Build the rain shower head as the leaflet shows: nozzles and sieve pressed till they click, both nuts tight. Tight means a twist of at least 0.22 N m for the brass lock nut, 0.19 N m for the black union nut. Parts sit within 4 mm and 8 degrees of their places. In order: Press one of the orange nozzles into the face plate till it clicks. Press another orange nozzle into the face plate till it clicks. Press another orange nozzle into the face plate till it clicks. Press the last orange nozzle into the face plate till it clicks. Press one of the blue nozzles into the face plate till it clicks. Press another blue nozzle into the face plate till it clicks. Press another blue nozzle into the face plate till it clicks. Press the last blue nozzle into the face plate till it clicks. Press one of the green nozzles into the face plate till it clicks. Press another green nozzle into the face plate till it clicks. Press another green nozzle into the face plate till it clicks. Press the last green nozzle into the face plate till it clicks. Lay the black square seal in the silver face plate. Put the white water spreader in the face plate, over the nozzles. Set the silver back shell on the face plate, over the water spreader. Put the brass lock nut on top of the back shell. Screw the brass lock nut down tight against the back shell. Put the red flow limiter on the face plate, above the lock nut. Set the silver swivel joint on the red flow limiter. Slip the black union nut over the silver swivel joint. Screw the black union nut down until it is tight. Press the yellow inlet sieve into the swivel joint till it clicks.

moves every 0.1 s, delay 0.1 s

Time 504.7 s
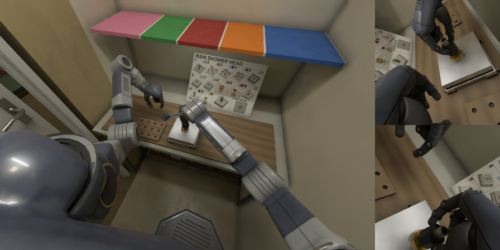C553 R494646366500600503479497598013t505527625i524566626m507545570r490541562l478540556e553611282 L457637386500600500400501509020t515478624i515428625m506457574r490460566l479461560e443611322

Rt510511497i494492498
hold
Rt502499499i498502500
Rt500496500i498505500
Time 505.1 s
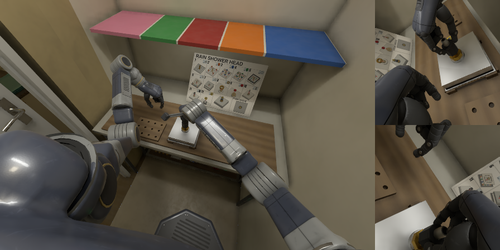C553 R494646366500600503479497598015t516526625i515569626m507545570r490541562l478540556e553611282 L457637386501600500400501509020t515478624i515428625m506457574r490460566l479461560e443611322

Rt498496500i500505500
Rt491498500i506502500
Rt484503500i514497500
Rt481507500i517493500
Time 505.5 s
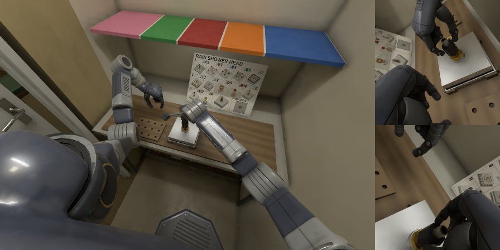C553 R494646366501600503479497598021t516523625i515574626m507545570r490541562l478540556e553611282 L457637386500600500400501509020t515478624i515428625m506457574r490460566l479461560e443611322

Rt487509499i513491499
Rt496510499i504491499
Rt505511500i497490499
Rt508511500i493490498
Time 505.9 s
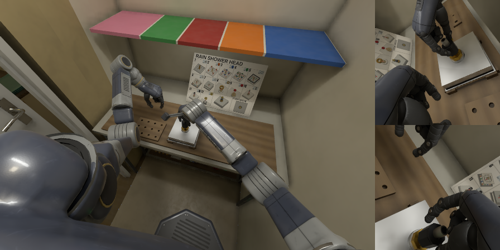C553 R494646366500600503479497598009t496531624i533564625m507545570r490541562l478540556e553611282 L457637386500600500400501509020t515478624i515428625m506457574r490460566l479461560e443611322

Rt510508501i495493499
Rt509507500i495494498
Rt511506500i495495498
Rt511507499i493496498
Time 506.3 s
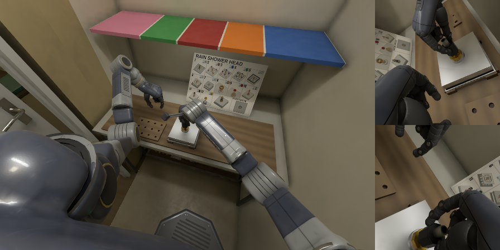C553 R494646366500600503479497598007t498531625i530562626m507545570r490541562l478540556e553611282 L457637386500600500400501509020t515478624i515428625m506457574r490460566l479461560e443611322

Rt512507498i492496498
Rt513508498i492495498
Rt513508497i493493497
Rt512510497i494492497
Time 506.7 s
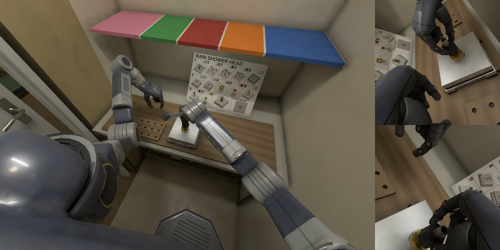C553 R494646366500600503479497598013t506528625i522567626m507545570r490541562l478540556e553611282 L457637386500600500400501509020t515478624i515428625m506457574r490460566l479461560e443611322

Ri496491498
Rt505499500i497502500
Rt502496500i498504500
Ri499505500
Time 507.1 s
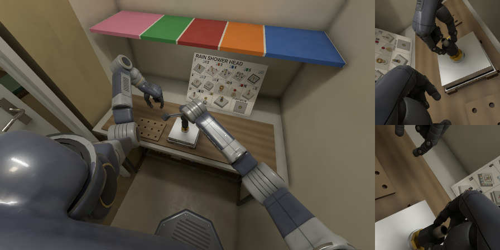C553 R494646366500600503479497598015t515526625i515569626m507545570r490541562l478540556e553611282 L457637386500600499400501509020t515478624i515428625m506457574r490460566l479461560e443611322

Rt496497500i503503500
Rt488501500i511500500
Rt482506500i517494500
Rt483509499i516491500
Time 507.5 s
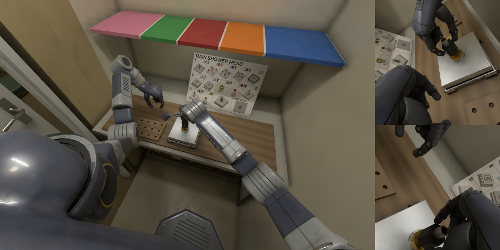C553 R494646366500600503479497598021t511523625i519573626m507545570r490541562l478540556e553611282 L457637386501600499400501509020t515478624i515428625m506457574r490460566l479461560e443611322

Rt492509499i508491499
Rt501510500i499490499
Rt508511500i494490498
Rt510508501i494492499
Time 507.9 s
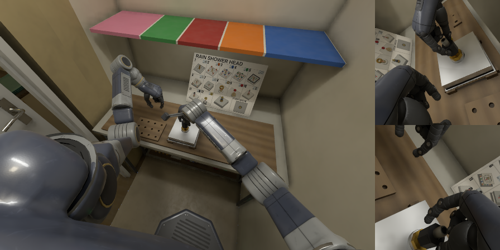C553 R494646366500600503479497598007t496532624i533563625m507545570r490541562l478540556e553611282 L457637386500600500400501509020t515478624i515428625m506457574r490460566l479461560e443611322

R500500499
Rt510506500i495495498
Rt511506499i494495497
Rt512506498i492496497
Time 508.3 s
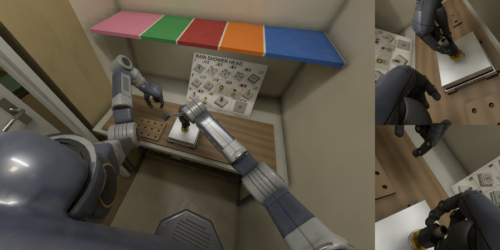C553 R494646366500600503479497598006t498532625i530562626m507545570r490541562l478540556e552611282 L457637386500600500400501509020t515478624i515428625m506457574r490460566l479461560e443611322

Rt513506498i492495498
Rt513507498i492495498
Rt513509498i493493498
Rt511510497i495492498
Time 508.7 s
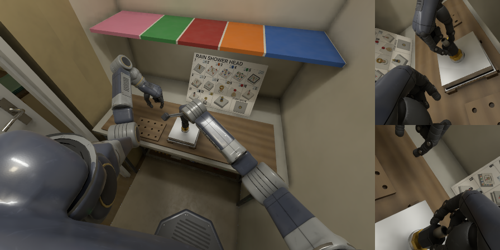C553 R494646366500600503479497598013t507527625i521567626m507545570r490541562l478540556e553611282 L457637386500600500400501509020t515478624i515428625m506457574r490460566l479461560e443611322

Rt506500499i496501500
Rt504498499i498503500
Rt503496500i499505500
Rt499497500i501504500
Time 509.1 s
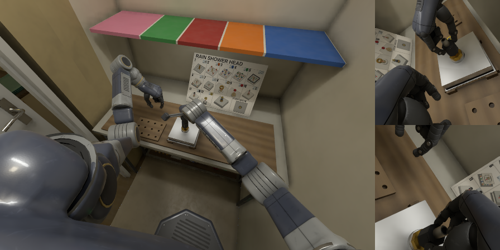C553 R494646366500600503479497598016t515526625i515570626m507545570r490541562l478540556e552611282 L457637386500600500400501509020t515478624i515428625m506457574r490460566l479461560e443611322

Rt491499500i508501500
Rt483503500i515496500
Rt481508500i517492500
Rt488509500i511491500
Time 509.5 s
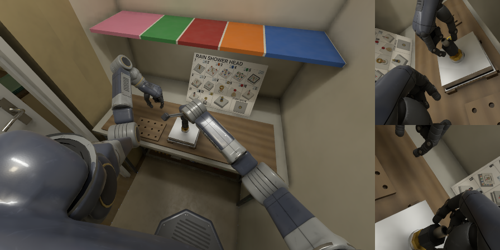C553 R494646366500600503479497598020t507523625i523573626m507545570r490541562l478540556e553611282 L457637386500600499400501509020t515478624i515428625m506457574r490460566l479461560e443611322

Rt498510500i503491499
Rt506511500i496490498
Rt509511500i494490498
Rt509507500i495494498
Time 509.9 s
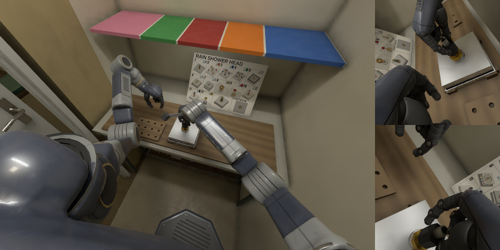C553 R494646366501600503479497598006t497532625i532561625m507545570r490541562l478540556e553611282 L457637386500600500400501509020t515478624i515428625m506457574r490460566l479461560e443611322

Rt510506500i495495498
Rt510506499i494495498
Rt511506499i493496498
Rt512506498i492495498
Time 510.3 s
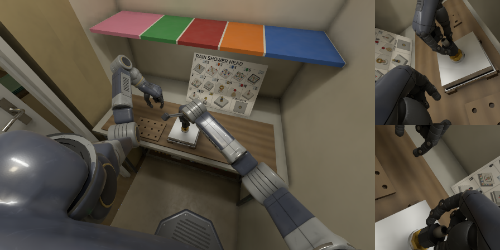C553 R494646366500600503479497598007t500531625i529563625m507545570r490541562l478540556e553611282 L457637386500600499400501509020t515478624i515428625m506457574r490460566l479461560e443611322

Rt514507498i492495498
Rt513508498i492493498
Rt513510498i494492498
hold
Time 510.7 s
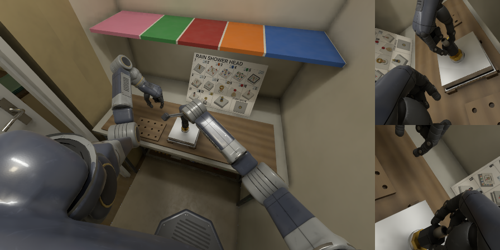C553 R494646366500600503479497598015t509527625i519568626m507545570r490541562l478540556e553611282 L457637386500600500400501509020t515478624i515428625m506457574r490460566l479461560e443611322

Rt505499500i498502500
Rt503496499i499504500
Rt501496500i499504500
Rt494498500i505502500
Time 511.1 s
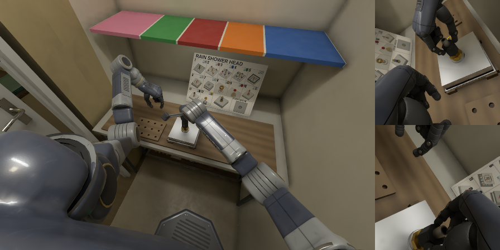C553 R494646366500600503479497598018t516525625i515571626m507545570r490541562l478540556e553611282 L457637386500600500400501509020t515478624i515428625m506457574r490460566l479461560e443611322

Rt486502500i512499500
Rt481507500i517494500
Rt484509499i514492500
Rt494510499i506491499
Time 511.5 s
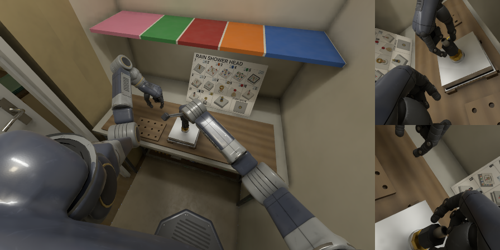C553 R494646366500600503479497598020t507524625i523572626m507545570r490541562l478540556e553611282 L457637386500600499400501509020t515478624i515428625m506457574r490460566l479461560e443611322

Rt503511500i498490499
Rt509511500i494489498
Rt510508500
Rt509507500i495494498
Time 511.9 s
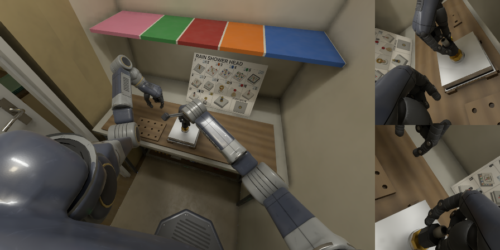C553 R494646366500600503479497598006t497533625i531562626m507545570r490541562l478540556e553611282 L457637386500600500400501509020t515478624i515428625m506457574r490460566l479461560e443611322

Rt510506500i494494498
Rt511505499i493495497
Rt513506499i493495498
Rt514507498i492495497
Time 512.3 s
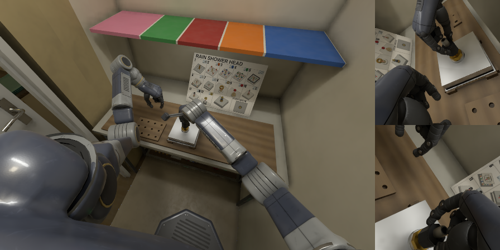C553 R494646366500600503479497598008t500531625i528564626m507545570r490541562l478540556e552611282 L457637386500600499400501509020t515478624i515428625m506457574r490460566l479461560e443611322

Rt514508498i492494498
Rt513509498i492492498
Rt511510497
Rt506500500i497500500
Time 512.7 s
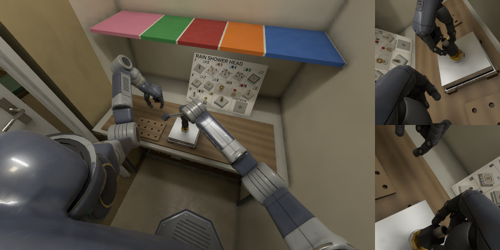C553 R494646366500600503479497598015t510527625i518569626m507545570r490541562l478540556e553611282 L457637386500600500400501509020t515478624i515428625m506457574r490460566l479461560e443611322

Rt503497500i498503500
Rt502496500i499504500
Rt497497499i502503499
Rt489500500i510500500
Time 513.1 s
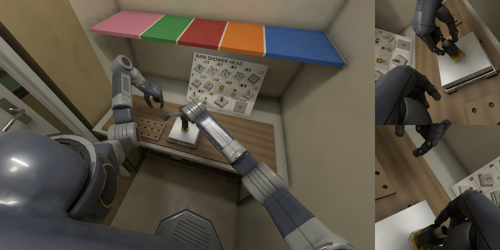C553 R494646366500600503479497598020t516524625i514572626m507545570r490541562l478540556e553611282 L457637386500600500400501509020t515478624i515428625m506457574r490460566l479461560e443611322

Rt482505500i516495500
Rt483509500i517492500
Rt490510499i509491499
Rt500510500i501491499
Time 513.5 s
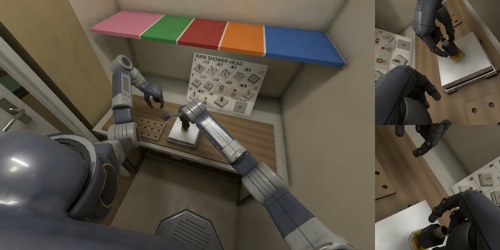C553 R494646366500600503479497598016t499526625i530569626m507545570r490541562l478540556e553611282 L457637386500600499400501509020t515478624i515428625m506457574r490460566l479461560e443611322

Rt507511500i495490498
Rt509511500i494490498
Rt509507500i495494498
R500500499t510506500i495494498
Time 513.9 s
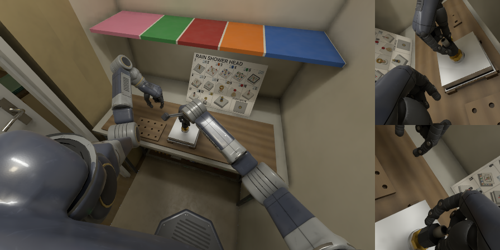C553 R494646366500600503479497598005t498533625i531562625m507545570r490541562l478540556e552611282 L457637386500600500400501509020t515478624i515428625m506457574r490460566l479461560e443611322

Rt511506499i494495498
Rt512506499i492495498
Rt513506498i491495498
Rt514507498i492494498
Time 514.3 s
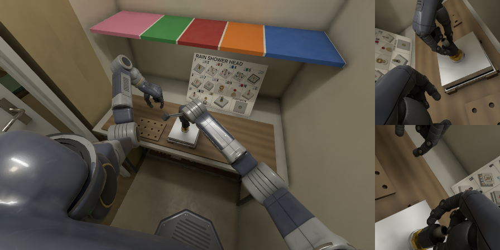C553 R494646366500600503479497598009t501530625i527565626m507545570r490541562l478540556e552611282 L457637386500600500400501509020t515478624i515428625m506457574r490460566l479461560e443611322

Rt514509498i493493498
Rt512510498i494492498
Rt510511497
Rt505499500i498502500
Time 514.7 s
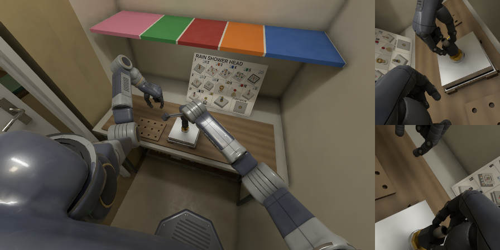C553 R494646366500600503479497598016t510526625i518569626m507545570r490541562l478540556e553611282 L457637386500600500400501509020t515478624i515428625m506457574r490460566l479461560e443611322

Rt502496500i499504500
Rt499496500i500504500
Rt492498500i506502500
Rt485503500i514497500
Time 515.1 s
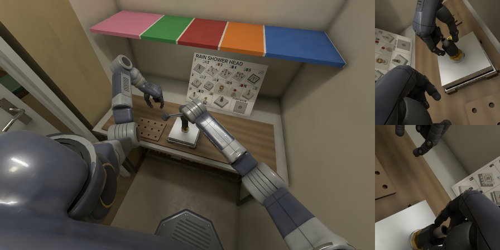C553 R494646366500600503479497598020t516523625i514573626m507545570r490541562l478540556e553611282 L457637386500600500400501509020t515478624i515428625m506457574r490460566l479461560e443611322

Rt482508500i518493500
Rt487510499i513491499
Rt495510499i504491499
Rt504510500i496490499
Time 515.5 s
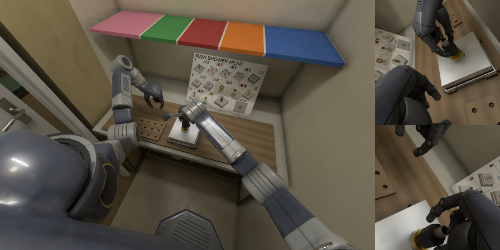C553 R494646366500600503479497598012t497528625i533567626m507545570r490541562l478540556e553611282 L457637386500600500400501509020t515478624i515428625m506457574r490460566l479461560e443611322

Rt508511500i493490498
Rt510508500i495493498
Rt510507500
Rt511506500i495494498
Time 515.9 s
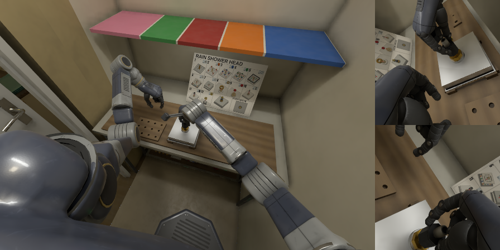C553 R494646366500600503479497598006t498532625i530562626m507545570r490541562l478540556e552611282 L457637386500600500400501509020t515478624i515428625m506457574r490460566l479461560e443611322

Rt511506499i493495498
Rt513506498i492495497
Rt513507498i491495497
Rt514508498i492493498
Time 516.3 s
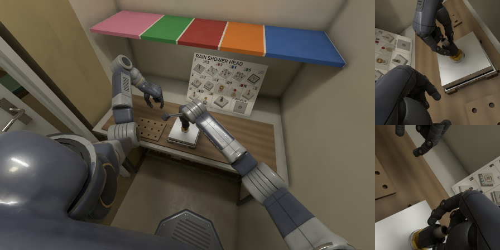C553 R494646366500600503479497598011t502529625i526566626m507545570r490541562l478540556e552611282 L457637386500600500400501509020t515478624i515428625m506457574r490460566l479461560e443611322

Rt512510498i492492498
Rt510511497
Rt505500500i497500500
Rt502497499i499503500
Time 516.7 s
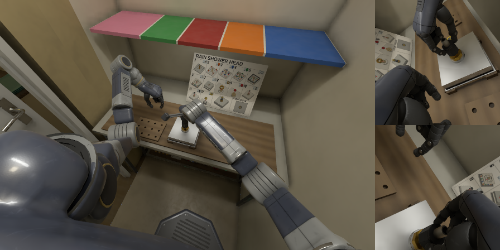C553 R494646366500600503479497598016t515526625i515570626m507545570r490541562l478540556e553611282 L457637386500600500400501509020t515478624i515428625m506457574r490460566l479461560e443611322

Rt500496500i499504500
Rt495497500i504503500
Rt487501500i511499500
Rt482506500i517494500
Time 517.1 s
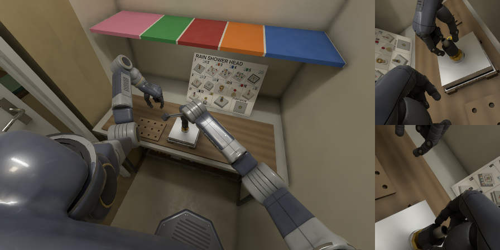C553 R494646366500600503479497598021t516523625i514573626m507545570r490541562l478540556e553611282 L457637386500600500400501509020t515478624i515428625m506457574r490460566l479461560e443611322

Rt484509499i516491500
Rt492510499i508491499
Rt501510500i499491499
Rt507511500i494490498
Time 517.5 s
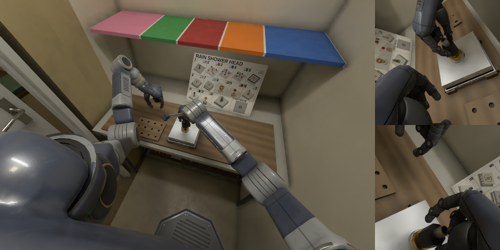C553 R494646366500600503479497598010t496530624i534565626m507545570r490541562l478540556e553611282 L457637386500600499400501509020t515478624i515428625m506457574r490460566l479461560e443611322

Rt510509500i494492498
Rt509508500i495494498
Rt510507500i495495498
Rt510507499i494495498
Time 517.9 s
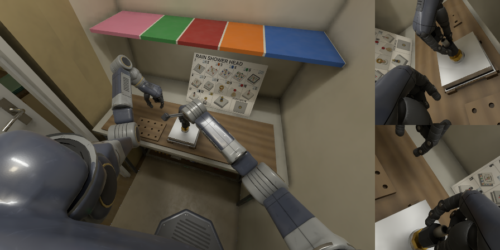C553 R494646366500600503479497598006t499532625i530562626m507545570r490541562l478540556e552611282 L457637386500600500400501509020t515478624i515428625m506457574r490460566l479461560e443611322

Rt512507499i493496498
Rt513507498i492495498
Rt513508498i491494498
Rt512510497i492493498
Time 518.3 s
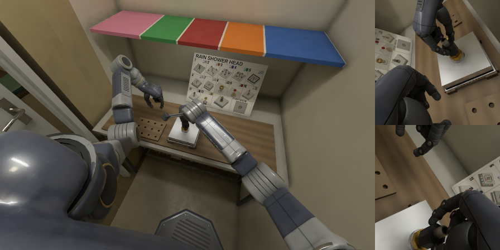C553 R494646366500600503479497598013t505528625i524566626m507545570r490541562l478540556e553611282 L457637386500600500400501509020t515478624i515428625m506457574r490460566l479461560e443611322

Rt511511497
Rt506501499i497501500
Rt503499500i498503500
R500499498t502496500i499505500
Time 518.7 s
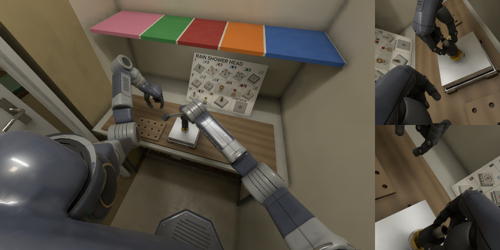C553 R494646366501600503479497598016t515525625i515569626m507545570r490541562l478540556e553611282 L457637386500600500400501509020t515478624i515428625m506457574r490460566l479461560e443611322

Rt499497500i501504500
Rt491499500i508501500
Rt483504500i515496500
Rt481509499i517492499
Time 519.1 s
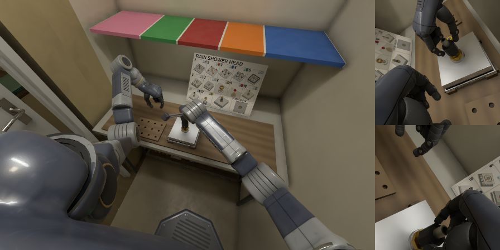C553 R494646366500600503479497598022t514522625i517574626m507545570r490541562l478540556e553611282 L457637386501600500400501509020t515478624i515428625m506457574r490460566l479461560e443611322

Rt488510499i511491499
Rt498510499i503491499
Rt506511500i496490499
Rt509511500i494490498
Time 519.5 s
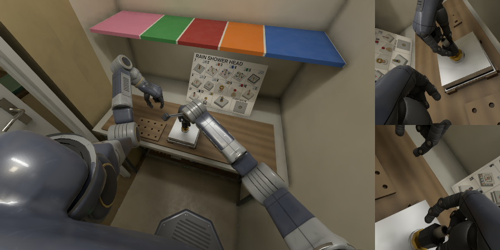C553 R494646366500600503479497598010t495530624i533565625m507545570r490541562l478540556e553611282 L457637386500600499400501509020t515478624i515428625m506457574r490460566l479461560e443611322

Rt510507501i495494499
Rt510506500i495495498
Rt511506499i494495498
Rt512506499i493495498
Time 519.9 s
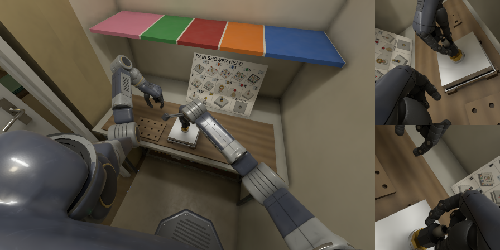C553 R494646366500600503479497598006t499532625i530562626m507545570r490541562l478540556e552611282 L457637386500600500400501509020t515478624i515428625m506457574r490460566l479461560e443611322

Rt512506498i492495498
Rt513507498i492495498
Rt513508498i492494498
Rt512509498i494492498
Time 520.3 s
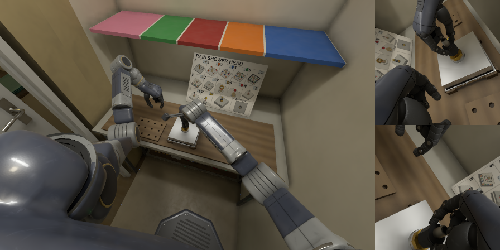C553 R494646366500600503479497598013t506528625i522567626m507545570r490541562l478540556e553611282 L457637386500600500400501509020t515478624i515428625m506457574r490460566l479461560e443611322

hold
Rt504499500i497502500
Rt503496500i499505500
Rt501495499
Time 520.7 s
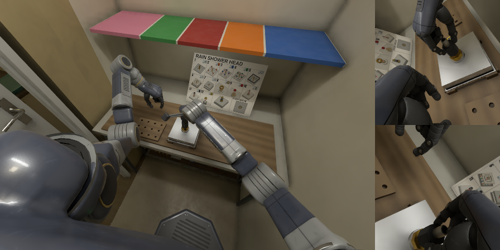C553 R494646366500600503479497598015t515526625i515569626m507545570r490541562l478540556e553611282 L457637386500600500400501509020t515478624i515428625m506457574r490460566l479461560e443611322

Rt495497499i505503499
R501500499t486501500i512498500
Rt481507500i517494500
Rt484509499i515492500
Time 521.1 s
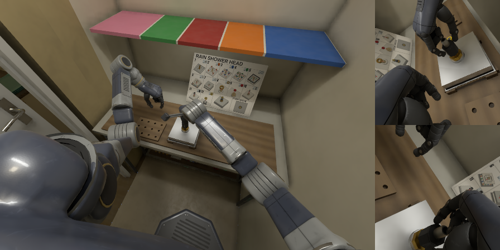C553 R494646366500600503479497598021t510522625i520573626m507545570r490541562l478540556e553611282 L457637386501600500400501509020t515478624i515428625m506457574r490460566l479461560e443611322

Rt494510499i506491499
Rt503511500i498490499
Rt508511500i493489498
Rt510508501
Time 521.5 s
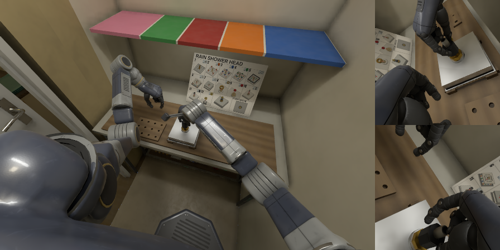C553 R494646366500600503479497598006t496532624i532562625m507545570r490541562l478540556e553611282 L457637386500600500400501509020t515478624i515428625m506457574r490460566l479461560e443611322

Rt509507500i495494498
Rt510506500i495495498
Rt511506499i495495498
Rt512506499i494495498
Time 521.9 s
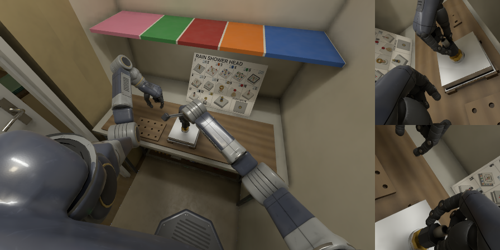C553 R494646366500600503479497598006t499532625i529562626m507545570r490541562l478540556e552611282 L457637386500600500400501509020t515478624i515428625m506457574r490460566l479461560e443611322

Rt512506498i493495497
Rt512507498i492495497
Rt512508498i493493498
Ri495492498
